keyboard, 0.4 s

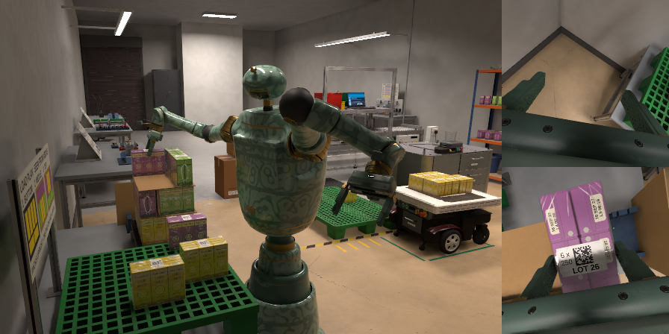R -541 353 1932, -33 94 -12, -37 -1 93, 81. L 269 323 893, -51 66 -56, -74 0 67, 110. Base. Camera 838, 0 22 98, 100 0 0

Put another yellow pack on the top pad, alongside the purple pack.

R> r18 s1
